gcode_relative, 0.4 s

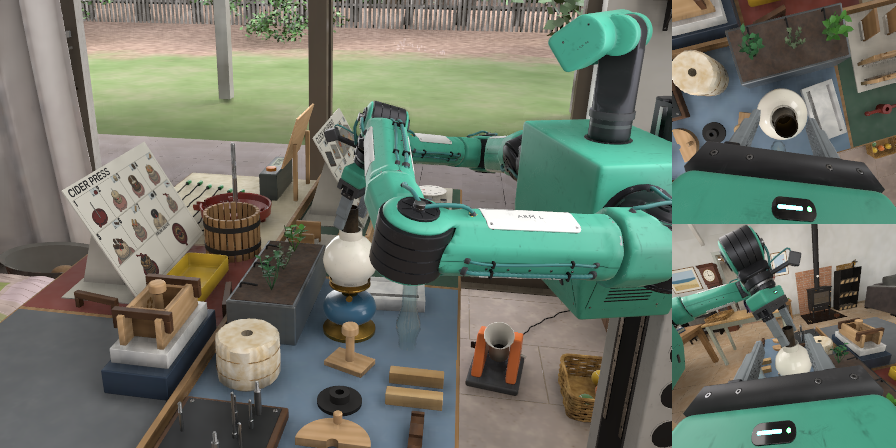R 435 -260 1107, 39 92 -2, 92 -39 0, 60. L 493 -132 1058, 25 -22 -94, -67 -75 0, 68. Base. Camera 671 1086 1532, -11 -92 -37, -99 12 1

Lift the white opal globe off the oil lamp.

T2 G91 G1 X0.2 Y-0.6 Z-23.1 A0.0 B0.0 C0.0 S62.0
